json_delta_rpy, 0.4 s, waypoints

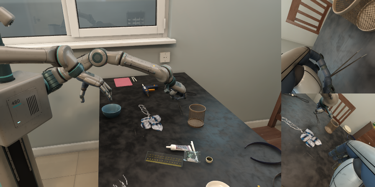R 416 120 223, 0 0 -100, 82 58 0, 93, tips 15 -10 122, 21 103 119, 4 105 123, -13 105 119, -28 101 98. L 671 535 66, -22 31 -93, -88 -48 5, 0, tips 17 -41 103, 21 -51 101, 7 -33 70, -8 -29 64, -17 -31 57. Camera 890 -504 596, -36 83 -42, 92 39 -2

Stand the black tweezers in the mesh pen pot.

{"right": {"position": {"x": 0.1, "y": -0.1, "z": -0.1}}, "left": {"position": {"x": 1.3, "y": 0.9, "z": 10.4}, "rotation": {"roll": 7.5, "pitch": 3.6, "yaw": -14.0}, "thumb": {"thumb_x": 1.0, "thumb_y": -5.6, "thumb_z": -3.2}, "index": {"index_x": -0.2, "index_y": 4.2, "index_z": -2.5}, "middle": {"middle_x": 0.0, "middle_y": 0.2, "middle_z": 0.4}, "ring": {"ring_x": -0.2, "ring_y": 0.2, "ring_z": -0.9}, "little": {"little_x": 0.5, "little_y": -0.1, "little_z": 0.6}}}
